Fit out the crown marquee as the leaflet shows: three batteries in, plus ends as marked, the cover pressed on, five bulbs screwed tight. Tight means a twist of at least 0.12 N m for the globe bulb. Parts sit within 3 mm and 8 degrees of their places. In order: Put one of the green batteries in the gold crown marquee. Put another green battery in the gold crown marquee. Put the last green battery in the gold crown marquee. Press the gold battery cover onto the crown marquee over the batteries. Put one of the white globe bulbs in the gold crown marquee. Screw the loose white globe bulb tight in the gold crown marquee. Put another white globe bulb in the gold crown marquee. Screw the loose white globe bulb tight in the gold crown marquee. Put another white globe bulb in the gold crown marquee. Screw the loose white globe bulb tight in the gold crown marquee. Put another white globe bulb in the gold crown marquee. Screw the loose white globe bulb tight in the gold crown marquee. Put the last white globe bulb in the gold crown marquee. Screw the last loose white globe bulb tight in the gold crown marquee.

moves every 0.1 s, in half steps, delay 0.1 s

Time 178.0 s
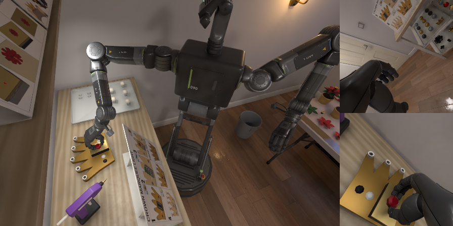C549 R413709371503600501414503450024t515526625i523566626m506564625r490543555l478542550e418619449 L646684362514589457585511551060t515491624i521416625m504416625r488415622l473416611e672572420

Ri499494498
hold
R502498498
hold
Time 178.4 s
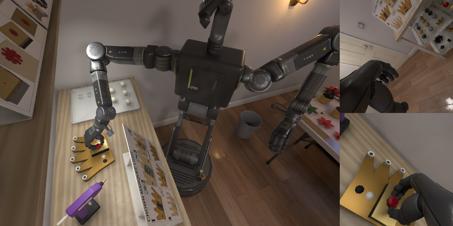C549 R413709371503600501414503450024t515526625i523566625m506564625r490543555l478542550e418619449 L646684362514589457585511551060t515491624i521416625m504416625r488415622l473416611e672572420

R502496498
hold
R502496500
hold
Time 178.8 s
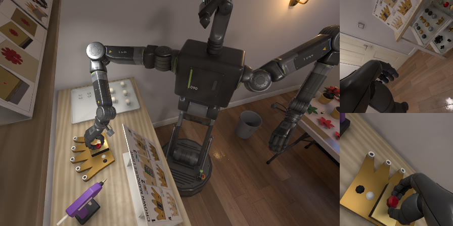C549 R414709371503600501414503449024t515526625i523565625m506564625r490543555l478542550e418619449 L646684362514589457585511551060t515491624i521416625m504416625r488415622l473416611e672572420

hold
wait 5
R500492498
R499486496
R499484496t502510498
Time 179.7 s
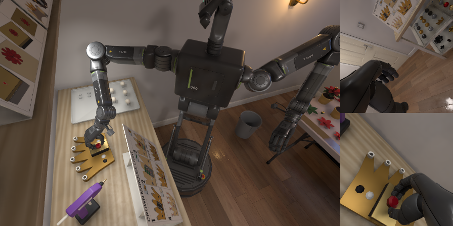C549 R413708371503600501414503450024t515526625i523565625m506564625r490543555l478542550e418619450 L646684362514589457585511551060t515491624i521416625m504416625r488415622l473416611e672572420

R500484498
hold
R500496500
R500504500
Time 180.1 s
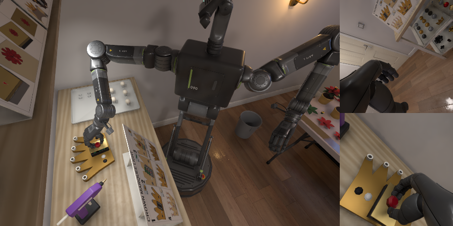C549 R413705371503600501414503450024t516526625i523565625m506564625r490543555l478542550e418619451 L646684362514589457585511551060t515491624i521416625m504416625r488415622l473416611e672572420

R500508500
R500512498
R500512498
R500510498
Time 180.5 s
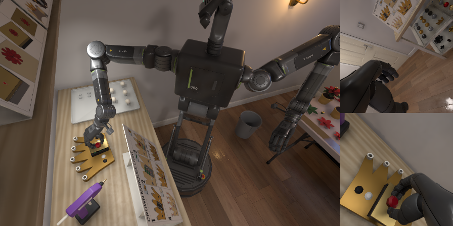C549 R413707372503600501414503450024t516526625i523565625m506564625r490543555l478542550e418619450 L646684362514589457585511551060t515491624i521416625m504416625r488415622l473416611e672572420

R500506498
Rt500511498m500496499
hold
hold
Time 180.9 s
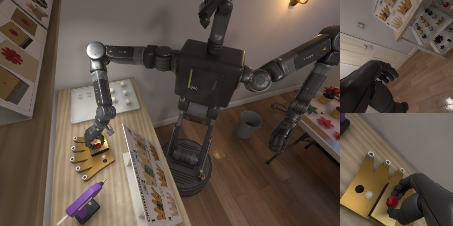C549 R413708372503600501414503449024t515526625i523566625m506564625r490543555l478542550e418619450 L646684362514589457585511551060t515491624i521416625m504416625r488415622l473416611e672572420

R500500498
R500502498500498500500
R498504498
R498506498
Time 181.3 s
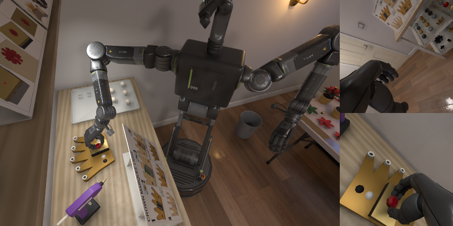C549 R413709372503600501414503449024t515526625i523566625m506564625r490543555l478542550e418620450 L646684362514589457585511551060t515491624i521416625m504416625r488415622l473416611e672572420

R499506496
R500506498
R500506498
R500508498t500512497m500495498
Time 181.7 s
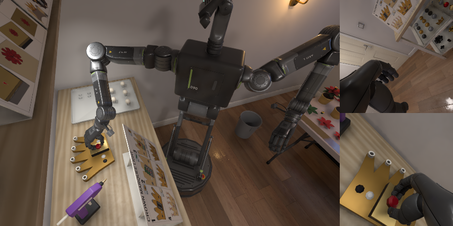C549 R413710371503600501414503449024t515526625i523566625m506564625r490543555l478542550e418620449 L646684362514589457585511551060t515491624i521416625m504416625r488415622l473416611e672572420

R500510498t501513496
R500512498t501515496i499493499m500494498
R500516498
R500518498
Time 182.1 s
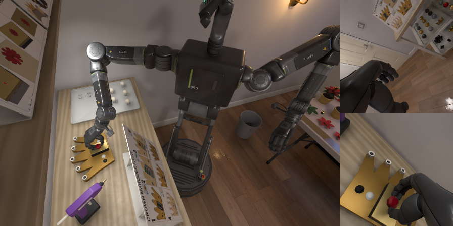C549 R413710371502600501414502449023t515526625i523565625m506563625r490543555l478542550e418620449 L646685362514589457585511551060t515491624i521416625m504416625r488415622l473416611e672572420

R498502496500500500500i500495499
R500500498502500498500
hold
R500502498
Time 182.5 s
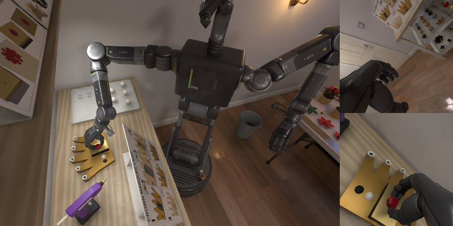C549 R413710371503600501414503449023t515526625i523565625m506563625r490543555l478542550e418620449 L646684361514589457585511551060t515491624i521416625m504416625r488415622l473416611e672572420

hold
hold
R500502498502498500500
hold
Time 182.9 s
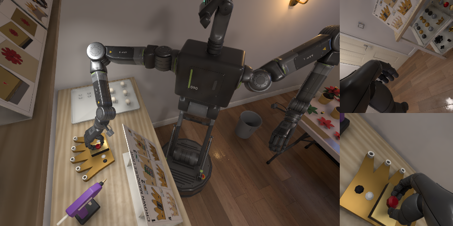C549 R413710371503600501414503449023t515526625i523565625m506563625r490543555l478542550e418620449 L646684362514589457585511551060t515491624i521416625m504416625r488415622l473416611e672572420

R502500500
R502498498
Ri499493498m499494497
Rt501512497i499494498
Rt501510497i499495498m500496498
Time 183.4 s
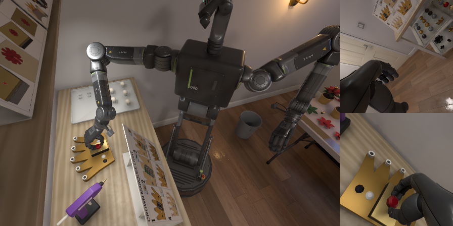C549 R413710371503600501414503448024t515526624i523566625m506564625r490543555l478542550e418620449 L646684362514589457585511551060t515491624i521416625m504416625r488415622l473416611e672572420

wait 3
R500496498
R500494498
hold
R500494498t501512497i499494499m500494498
Rt501514497i499493499
hold
Rm500493497
hold
hold
R500498498
hold
R502498498
hold
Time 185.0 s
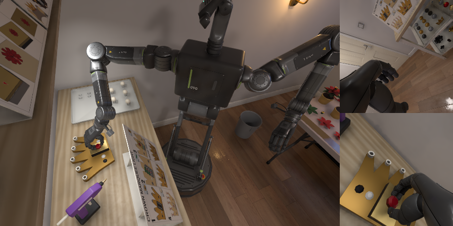C549 R413710371503600501414503449025t515525625i524566625m507564625r490543555l478542550e418620450 L646684362514589457585511551060t515491624i521416625m504416625r488415622l473416611e672572420

Rt500513497m499494498
Rt500506499i500497499m500497499
Rt500499500i500501500m501500500
R504498499m501501500
Rt500498500i500502500m500502500
Rt500498500i500502500m500502500
Rt500496500i500503500m500503500
Rt500492500i500508500m500510500r500498504l500498504
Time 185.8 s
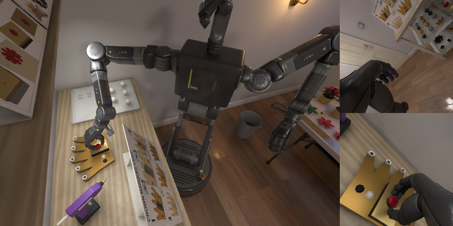C549 R413709372503600501414503449030t515524625i524569626m507567626r490543555l478542550e418620450 L646684362514589457585511551060t515491624i521416625m504416625r488415622l473416611e672572420

Ri500508500m499513499r500499503l500499503
Rm499508500r500498506l501498506
Rm500502500r500499503l501499503
hold
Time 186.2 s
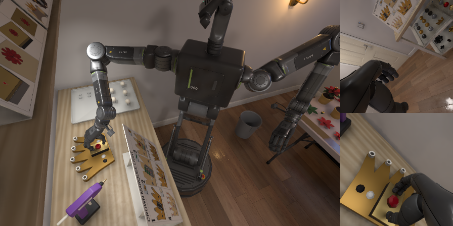C549 R413709371503600501414503448047t515517625i524577626m506579625r490541561l478540555e418620450 L646684362514589457585511551060t515491624i521416625m504416625r488415622l473416611e672572420

R498498498m500499500r500500502l500500502
R500484500l500500503
R502466502r500500502l500500502
R504454528500506500500r500500502l500500502
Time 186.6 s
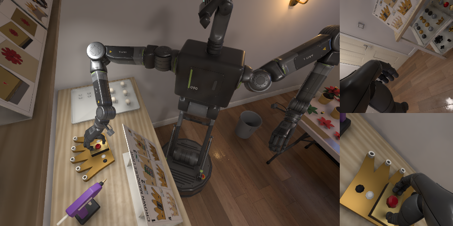C549 R413707372503600501414503449047t515516625i524577626m506578625r490541563l478539558e419619452 L646684362514589457585511551060t515491624i521416625m504416625r488415622l473416611e672572420

R502452562500514500500r500500502l501500501
R498456593500530500500
R498466609500546500500r500499501
R500476613500558502500r500499501
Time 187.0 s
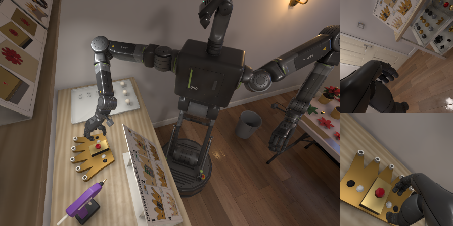C549 R414697390503600500406502467047t515516625i524577626m506578625r490541565l479539559e423618470 L646684362514589457585511551060t515491624i521416625m504416625r488415622l473416611e672572420

R502484611502564502500e531500569
R499488607502568502500e530504561
R499490603502570502500e527502555
R499492607502572502500e531502553
